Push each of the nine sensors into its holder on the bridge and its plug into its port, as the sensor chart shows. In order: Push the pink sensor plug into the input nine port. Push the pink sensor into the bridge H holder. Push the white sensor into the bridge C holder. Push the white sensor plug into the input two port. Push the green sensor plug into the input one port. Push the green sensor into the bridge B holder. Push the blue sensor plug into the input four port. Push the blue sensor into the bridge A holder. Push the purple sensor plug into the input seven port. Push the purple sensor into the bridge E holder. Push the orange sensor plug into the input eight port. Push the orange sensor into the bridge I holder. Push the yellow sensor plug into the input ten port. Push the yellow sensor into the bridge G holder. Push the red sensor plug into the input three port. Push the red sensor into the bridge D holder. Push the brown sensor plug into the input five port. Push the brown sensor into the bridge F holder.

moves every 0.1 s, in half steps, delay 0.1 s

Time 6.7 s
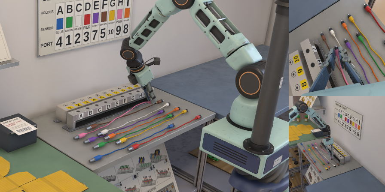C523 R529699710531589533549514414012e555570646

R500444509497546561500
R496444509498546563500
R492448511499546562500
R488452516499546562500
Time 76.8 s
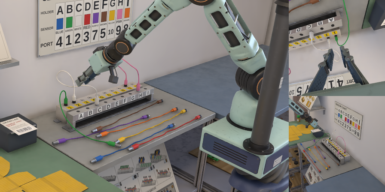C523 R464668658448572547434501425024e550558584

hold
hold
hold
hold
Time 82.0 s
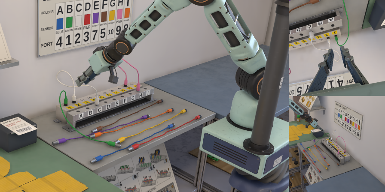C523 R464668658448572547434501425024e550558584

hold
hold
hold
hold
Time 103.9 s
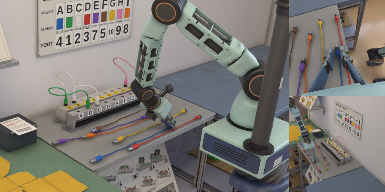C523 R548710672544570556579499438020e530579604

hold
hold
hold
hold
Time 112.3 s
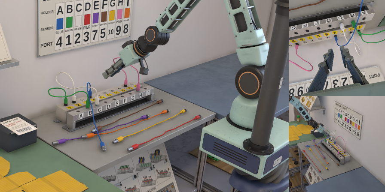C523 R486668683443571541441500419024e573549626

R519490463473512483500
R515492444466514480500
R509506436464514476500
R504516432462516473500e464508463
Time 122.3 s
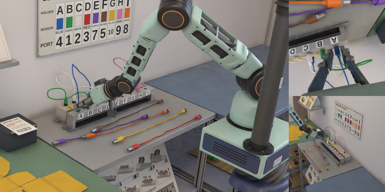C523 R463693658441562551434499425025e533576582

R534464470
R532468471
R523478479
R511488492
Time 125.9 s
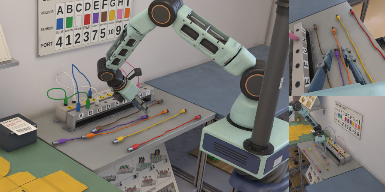C523 R521705687552571548567500426030e528587619

R503526510
R500522504
R499516503
R500512500
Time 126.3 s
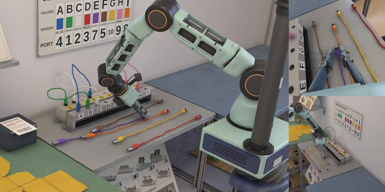C523 R521709688552571548567500426021e526590620

R500508500
hold
hold
R500504500500500500478
hold
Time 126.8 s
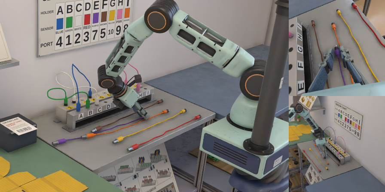C523 R521710688552571548567500426021e526591620

hold
hold
hold
hold
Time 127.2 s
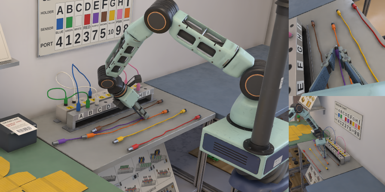C523 R521710688553570548567500426012e526591620

R501484502500514521500
R502464504500528541500
R504446507499534553500
R502438508497538558500
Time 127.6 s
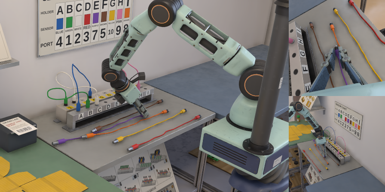C523 R521707688546578543559510420012e530583622

R499436510497540558500
R495438512498542560500
R490442515498540560500
R486446517498540560500
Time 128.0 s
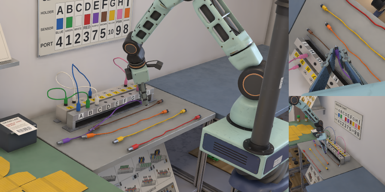C523 R521693690518593533523528407012e549563625

R484450520497540558500
R480452522498540560500
R474456523498538560500
R471462527498538560500
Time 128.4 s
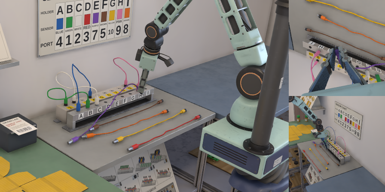C523 R516681695481593532475527407012e571551628

R469470531499538557500
R465476532500536555500
R459484534499532548500
R454494536498524542500
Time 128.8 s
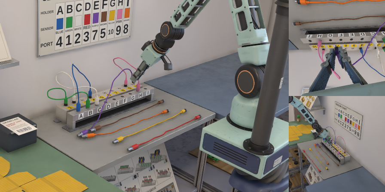C523 R509675702455579541442509419012e583551638

R451506540499514528500
R451516540
R453528535
R459536534
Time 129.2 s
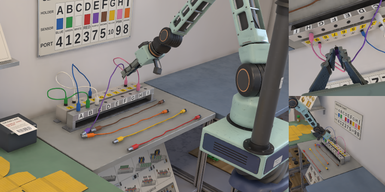C523 R499676710446571545434498425012e581558649

R464542531
R469546526
R476540520
R484530513
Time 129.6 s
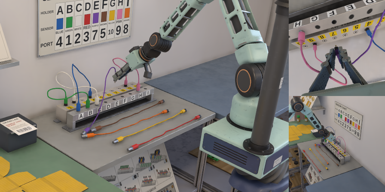C523 R491685717446571545434499425012e574567656

R492516507
hold
hold
hold
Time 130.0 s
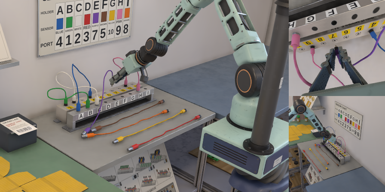C523 R490688718446571545434499425012e572569657

R503510496500502500500
R504518495
R503520496
R500516500
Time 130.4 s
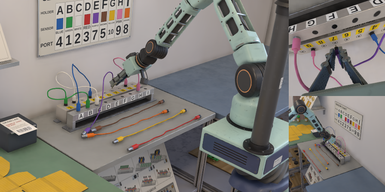C523 R490691717447571546434499425012e572570658

R500512500
R500512500
R502512499
R502516499
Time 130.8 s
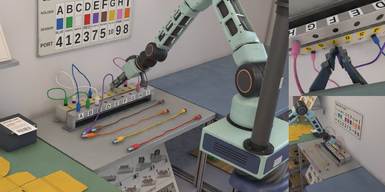C523 R490693718447571546434499425012e571572660

R502520499
R502524499
R502528499
R502530499
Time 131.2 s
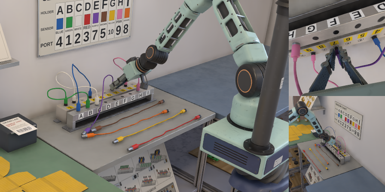C523 R490695717446570547434499425012e571573661

R502526499
R503522496
R504514498
R502504499
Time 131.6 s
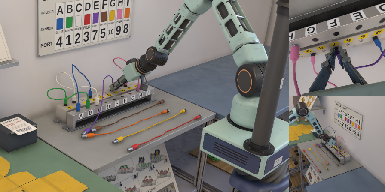C523 R490695718446569547434499425012e571574661

R502500499
R502494499
hold
hold
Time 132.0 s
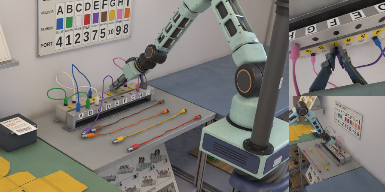C523 R490695718447571546434499425012e571573660

hold
R502498499
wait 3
R500500500
hold
hold
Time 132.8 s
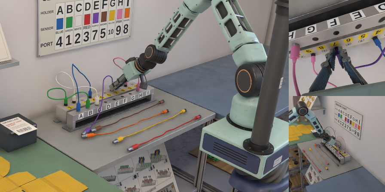C523 R490695718447571546434499425012e571573660

hold
R500500500500500500511
hold
hold
hold
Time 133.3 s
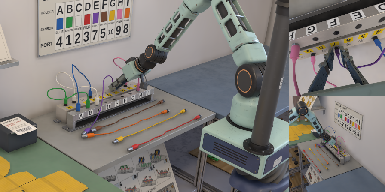C523 R490695718447571546434499425023e571573660

R500496500
R502482499
R504466495
R510452490
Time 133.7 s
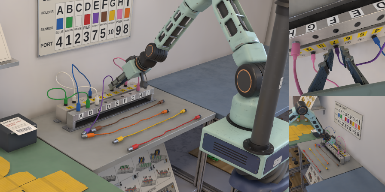C523 R491691717447571546434499425023e572570658

R520440482
R536432469
R550428457
R557424453
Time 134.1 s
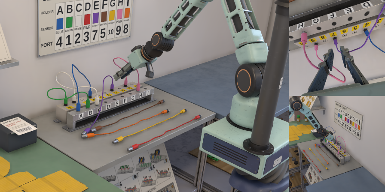C523 R498677711447571546434499425023e580558648

R551430456
R531460474
R510490493
hold
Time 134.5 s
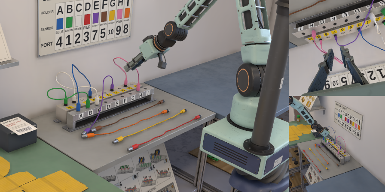C523 R505667705447571546434499425023e588550639

hold
R504494482486510499507
R505492463471520497500
R494494447462526498500
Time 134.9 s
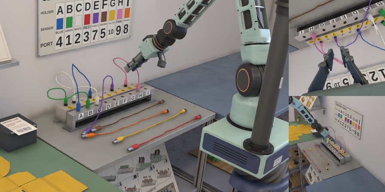C523 R506667701451576542428492431030e586548634

R481504440458528498500
R471514438458530498500
R468518440460530497500e453508480
R465522444459530495500e458514498
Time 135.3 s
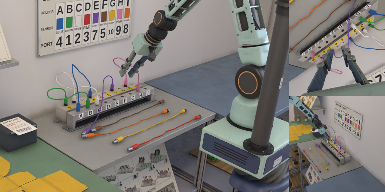C523 R501668690459587528416476450030e578547626

R465526448457530496500e458520507
R463528447456530499500
R463528447456530499500
R462530450458530498500
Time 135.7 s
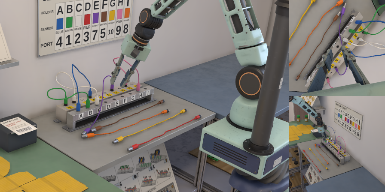C523 R493675676466594504407467485030e567553628

R461532453458530498500
R462534455456528499500
R462534455456528499500
R463536456458530498500
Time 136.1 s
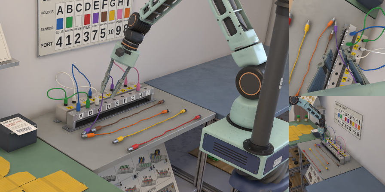C523 R485681667467593484406469513030e561558633

R464538458458530498500
R465542460456530499500
R466546462456530499500
R469548467458530498500
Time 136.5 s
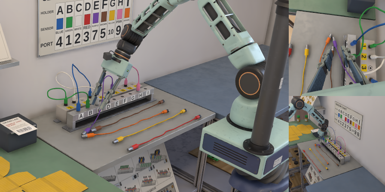C523 R476691657462584461413483546030e552572644

R474550473458530498500
R482546483463526499500
R492536493472522499500
R499518498484512500500
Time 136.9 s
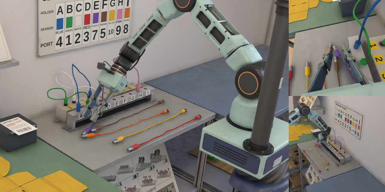C523 R472701653455572447424500565030e550584654

R500506500
hold
R500500500501500502500
hold
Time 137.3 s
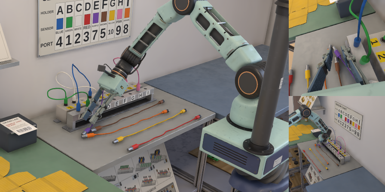C523 R472701653454571446425501566030e550585655

hold
R499514494508500498500
R496528488517502498500
R495532487520502496500
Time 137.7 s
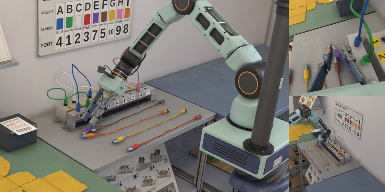C523 R472705652454574451426498567030e549584653

R497528490519502497500
R498522496
R499516498504500498500
R501512502
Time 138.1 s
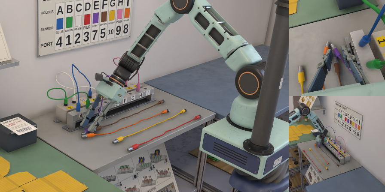C523 R471710650455579458426493567030e547584651

R500508500
hold
R500502500
R500502500500500500469
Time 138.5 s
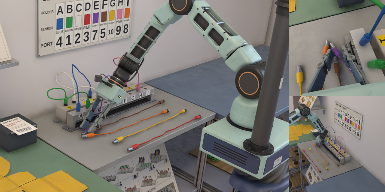C523 R471711650455579458426493567030e547584651

hold
hold
hold
hold
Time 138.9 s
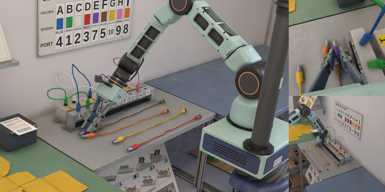C523 R471711650455579458426493567015e547585651

hold
hold
hold
R505484502514490501500
R511466503528480501500
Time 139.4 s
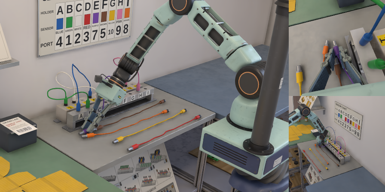C523 R471711651455579458425493566015e547583650

R515452508537474501500
R520450512541472500500
R523448517543470500500
R525450521543470500500
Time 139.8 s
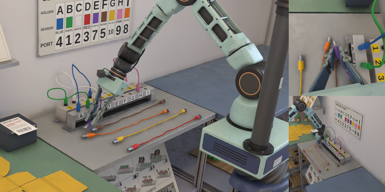C523 R475702652460587472416477548015e549572641

R527454524540470499500
R529456528541470500500
R530460529541470500500
R531462531543470500500
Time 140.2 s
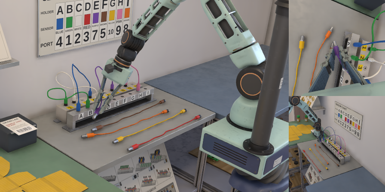C523 R481691657464593492408466519015e555561630

R531468536543472500500
R530470538541472500500
R531474540541472500500
R530476543541472500500
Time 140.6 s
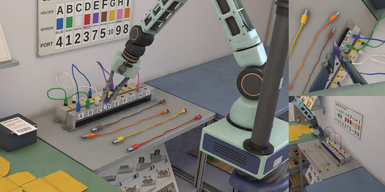C523 R488683666462591516408465482015e563552621

R529480546543470500500
R529484550543470500500
R527492554541472500500
R521496557541472500500
